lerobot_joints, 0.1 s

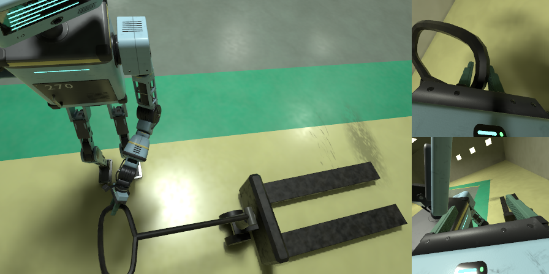R joints 86 36 -15 119 -52 68 -2, 321 -106 1398, -17 98 -7, 98 16 -14, 110. L joints 24 6 -31 70 -155 26 -64, 479 42 630, 59 -46 -66, -81 -30 -51, 31. Torso joints 473. Camera 824 270 1906, -46 21 -86, 20 97 13
{"right_j1.pos": 85.6, "right_j2.pos": 35.7, "right_j3.pos": -14.9, "right_j4.pos": 118.6, "right_j5.pos": -52.2, "right_j6.pos": 67.7, "right_j7.pos": -1.9, "right_grip.pos": 100, "left_j1.pos": 24.3, "left_j2.pos": 5.7, "left_j3.pos": -31.5, "left_j4.pos": 70.1, "left_j5.pos": -154.8, "left_j6.pos": 25.8, "left_j7.pos": -64.4, "left_grip.pos": 28, "t1.pos": 472.9}

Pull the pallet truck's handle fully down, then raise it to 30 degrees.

{"right_j1.pos": 85.7, "right_j2.pos": 35.8, "right_j3.pos": -14.8, "right_j4.pos": 118.6, "right_j5.pos": -52.2, "right_j6.pos": 67.7, "right_j7.pos": -1.9, "right_grip.pos": 100, "left_j1.pos": 24.4, "left_j2.pos": 5.9, "left_j3.pos": -32.0, "left_j4.pos": 69.5, "left_j5.pos": -154.3, "left_j6.pos": 25.7, "left_j7.pos": -64.8, "left_grip.pos": 0, "t1.pos": 472.7}
